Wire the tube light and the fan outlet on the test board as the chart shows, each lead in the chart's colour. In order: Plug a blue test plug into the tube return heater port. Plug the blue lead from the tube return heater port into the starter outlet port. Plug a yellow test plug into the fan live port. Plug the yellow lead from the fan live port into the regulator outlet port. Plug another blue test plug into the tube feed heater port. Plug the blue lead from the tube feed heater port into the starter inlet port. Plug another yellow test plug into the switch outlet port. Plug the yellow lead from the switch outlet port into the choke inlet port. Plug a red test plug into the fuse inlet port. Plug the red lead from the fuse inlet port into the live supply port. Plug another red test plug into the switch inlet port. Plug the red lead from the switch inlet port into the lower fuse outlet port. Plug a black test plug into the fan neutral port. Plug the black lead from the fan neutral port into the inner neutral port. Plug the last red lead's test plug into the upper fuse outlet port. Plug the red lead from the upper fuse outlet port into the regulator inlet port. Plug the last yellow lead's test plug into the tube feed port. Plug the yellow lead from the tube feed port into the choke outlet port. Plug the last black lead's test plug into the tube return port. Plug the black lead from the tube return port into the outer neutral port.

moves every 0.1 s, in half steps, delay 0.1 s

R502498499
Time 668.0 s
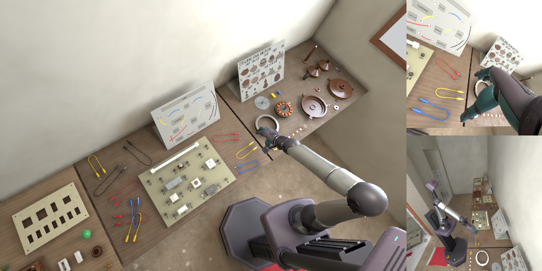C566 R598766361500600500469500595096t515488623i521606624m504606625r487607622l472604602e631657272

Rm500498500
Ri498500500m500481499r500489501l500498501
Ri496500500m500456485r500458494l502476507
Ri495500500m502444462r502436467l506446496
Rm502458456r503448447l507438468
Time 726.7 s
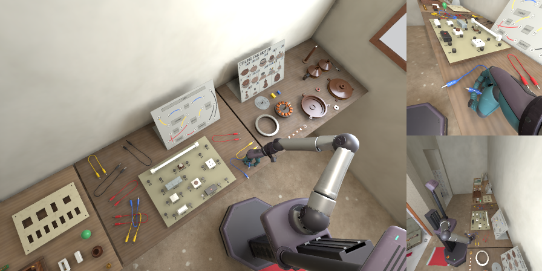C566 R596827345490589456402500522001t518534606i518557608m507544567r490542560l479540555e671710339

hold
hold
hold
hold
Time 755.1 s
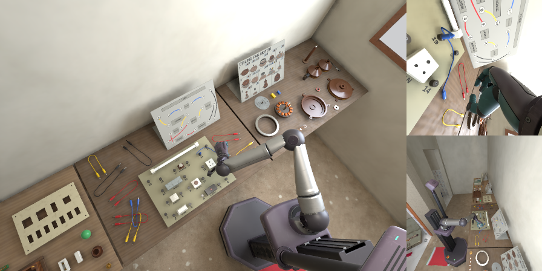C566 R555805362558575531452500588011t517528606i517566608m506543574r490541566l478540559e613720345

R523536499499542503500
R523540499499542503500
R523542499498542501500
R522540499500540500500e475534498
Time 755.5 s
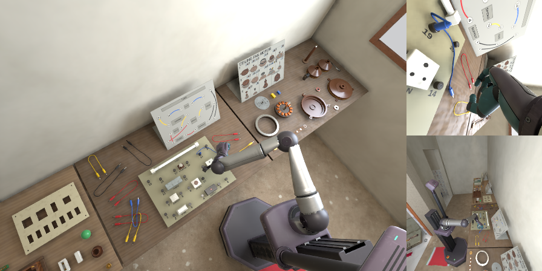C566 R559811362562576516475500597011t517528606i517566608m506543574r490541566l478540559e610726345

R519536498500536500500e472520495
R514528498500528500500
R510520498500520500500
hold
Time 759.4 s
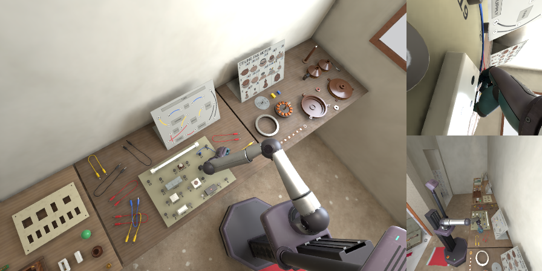C566 R563829361574567505493499600003t517533606i518560608m506543574r490541566l478540559e597736341

Ri501495500
R503500497i501495500
Ri501495500
Ri500495500
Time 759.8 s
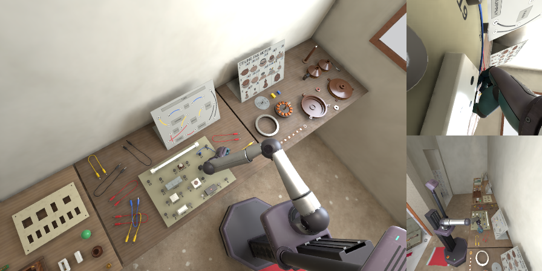C566 R563829361574567505493499600005t517529607i519556608m506543574r490541566l478540559e597736341

Rt501502499i500498499
Rt501505498i501497498m500500498r500500498l501500499
Rm500500497r500500497l501500497
Rt500504499i501496498m500500497
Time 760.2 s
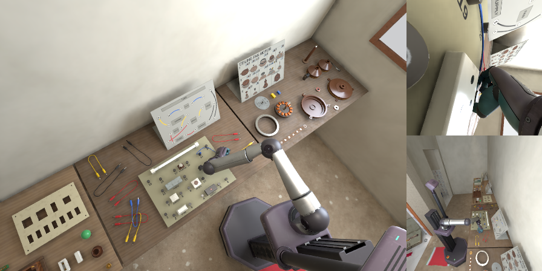C566 R563829361574567505493499600002t518532606i519555608m506543572r490541565l479540558e597736341

Rm500500497r500500497
R502498499m500500497r500500497l500500498
R502496499m500500497l500500498
R502492499m500500497r500500497l500500498
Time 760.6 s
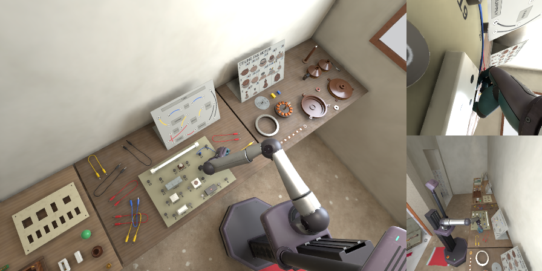C566 R563829361574567505493500600001t518533607i519555608m506543568r490540561l479540555e597736341

R502486499m500500497l500501498
R502480499t499500499i500497498m500501498r500501498
R502478499m500501500l500501500
R502478499i500496498m500500501r500501500l500500501
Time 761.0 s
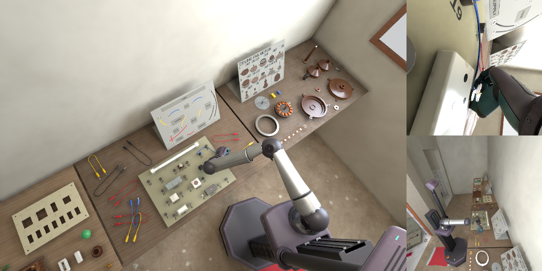C566 R563827361574567505493500600002t517532607i519555608m506544566r490541559l479541553e597734341

R502482499t500501499m500500502r500500501
hold
hold
hold
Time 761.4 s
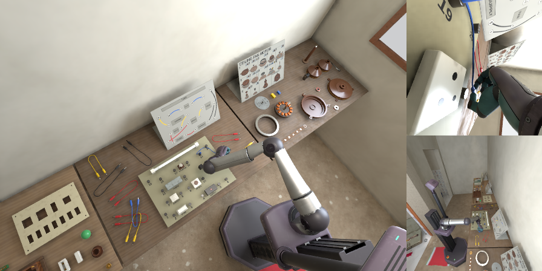C566 R563825361574567505493500600002t517532607i519555608m506544567r490541560l478540554e598733341

hold
R502494499t500503498i501494497
R502488499t500505498i501493496m500500498r500501498l500500499
R502482499m500500497l500501498
R504480498t500505497i502492495r500501497
R504480498m500501498l500501498
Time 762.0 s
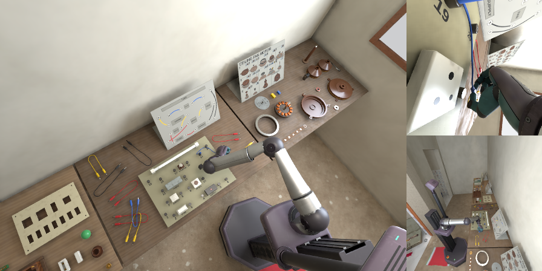C566 R563823361574567505493500600002t518533607i519555609m506544565r490542558l478541553e598731341

R504484498m500501498r499501498
R504488498
hold
hold
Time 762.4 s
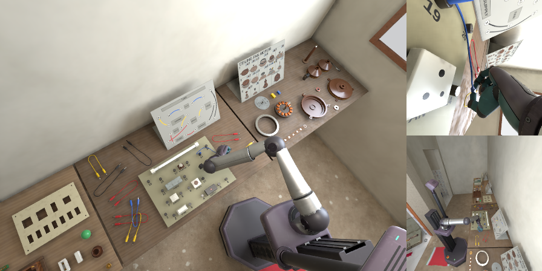C566 R563821361574567505493500600002t518533607i520555609m506545563r490543556l478542551e599730341

hold
R499492498500502504500
R497482497498502512500
R489468496499502522500
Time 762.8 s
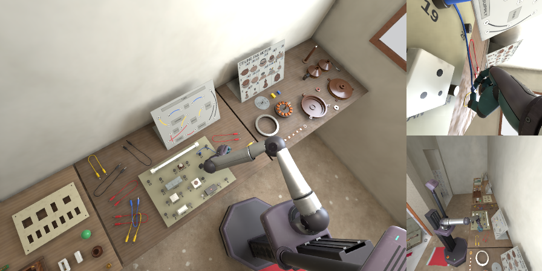C566 R563820361573569504494500600002t518533607i520555609m506545563r490543556l478542551e599729341

R484458494499504529500
R479454492499504533500
R476454491497504534500
R473456492498504536500
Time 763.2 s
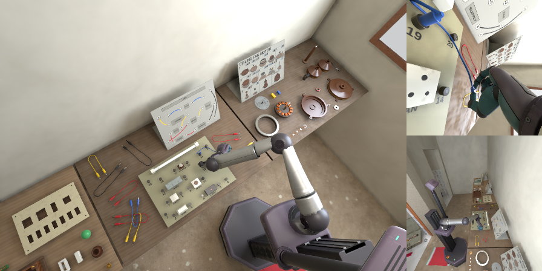C566 R559813360560580503496500600002t518533607i520555609m506545563r490543556l478542551e605722342

R470458491498506536500e539476509
R470460491498506536500
R469464489498506536500
R471468488500504535500
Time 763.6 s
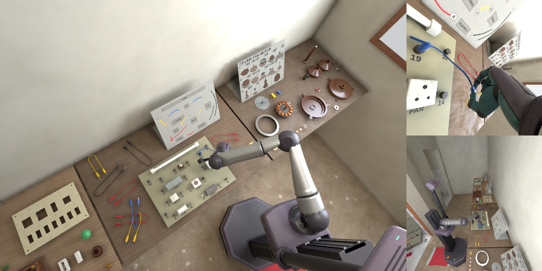C566 R553807358542591500499500600002t518533607i520555609m506545563r490543556l478542551e612718344

R471472488500504535500
R468476487501504537500
R467480488501504537500
R467486488501504537500
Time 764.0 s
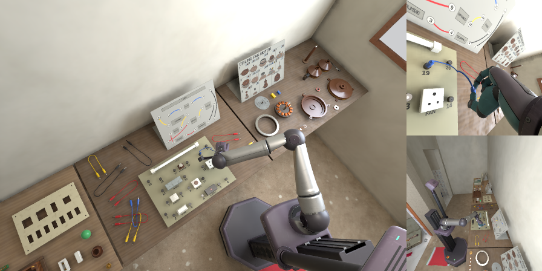C566 R547804357523597500501500600002t518533607i520555609m506545563r490543556l478542551e616716345

R464490487500504535500
R464494487500506535500
R461496486500504535500e515518509
R461498484501504537500
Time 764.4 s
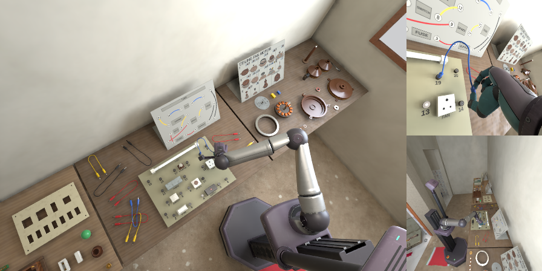C566 R539803355503600499504500600002t518533607i520555609m506545563r490543556l478542551e619717345

R459498485501504537500
R457498486501504537500
R455500487502504536500
R455502487502504536500
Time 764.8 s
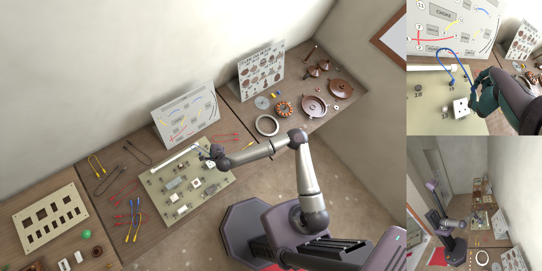C566 R531803353483599500506501600002t518533607i520555609m506545563r490543556l478542551e620720347

R452502486502504536500
R452502486502504536500
R451502486502504536500e492536506
R451504486502504536500
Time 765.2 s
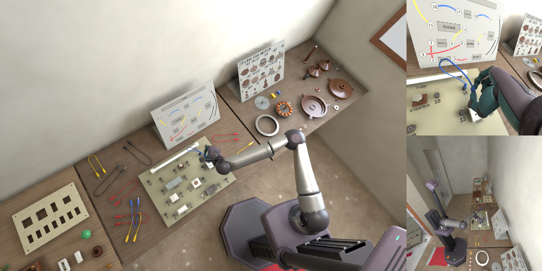C566 R522803351464593502508501600002t518533607i520555609m506545563r490543556l478542551e619724347

R449502487502504536500
R446504486502504536500
R442506486502504536500
R437508486503504533500
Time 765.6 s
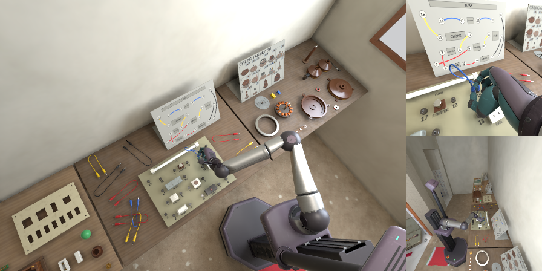C566 R512804349446584504511502599002t518533607i520555609m506545563r490543556l478542551e616730348

R436512488504504529500e463550494
R444524491502504521500
R456538493
R470548496
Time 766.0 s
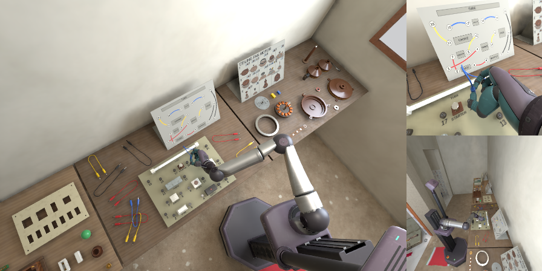C566 R502807347435576507512502599002t518533607i520555609m506545563r490543556l478542551e610738347

R482548499
R492540501
R498528501
R500514500
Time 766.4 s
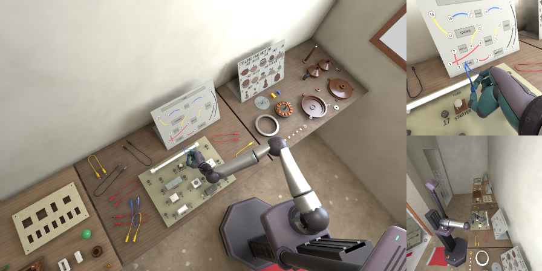C566 R499814347435576507513502599002t518533607i520555609m506545563r490543556l478542551e607742346

hold
hold
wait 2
R501500497
R501502497
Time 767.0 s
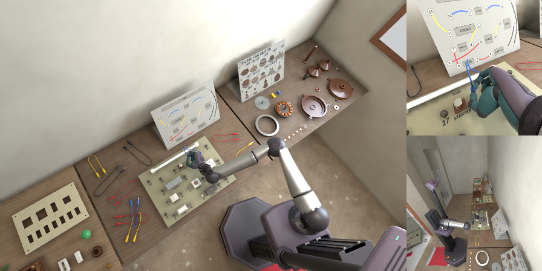C566 R499816347435576507513502599002t518533607i520555609m506545563r490543556l478542551e606743345

R498504496t501504498
R498506496
R501506497
R502506499
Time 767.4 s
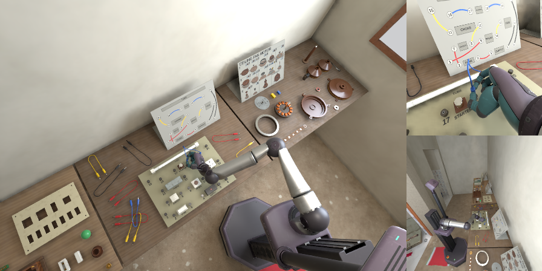C566 R498817347435576507512502599002t518533607i520555608m506545563r490543556l478542551e606744345

R504506498
R504506498e500512500
R502506499
R502506499
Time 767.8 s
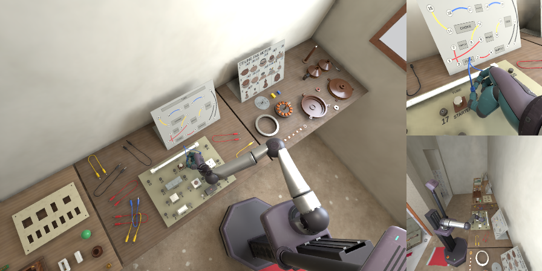C566 R498818347435576507513502599002t519533607i520555608m506545563r490543556l478542551e606745345

R501506497t500505496i501491494
R501496497t500507496i501489494
hold
R502492499
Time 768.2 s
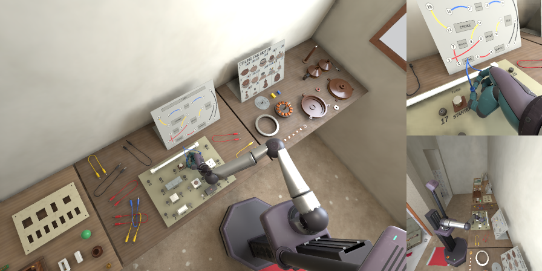C566 R498818347435576507513502599002t518533607i519555608m506545563r490543556l478542551e606746345

hold
hold
hold
Rt501504497i502492495l500500499
Ri501492495
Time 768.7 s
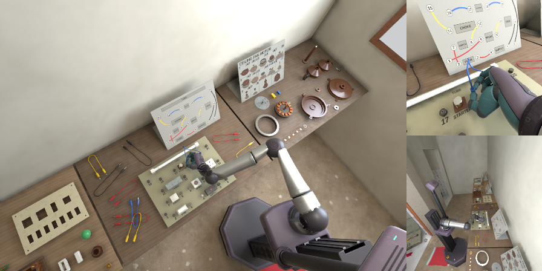C566 R498818347435576507513502599002t518533607i519555609m506545563r490543556l478542551e606745345

hold
Rt500504497
Ri502491495
Ri502492495
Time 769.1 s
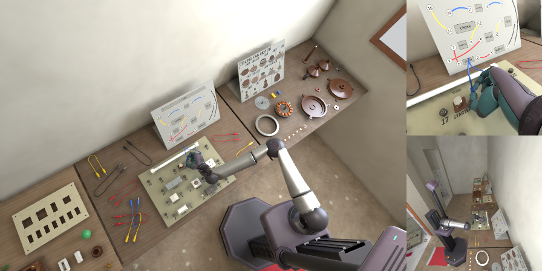C566 R498818347435576507513502599002t518533607i519555608m506545563r490543556l478542551e606745345

hold
R501498497
hold
hold
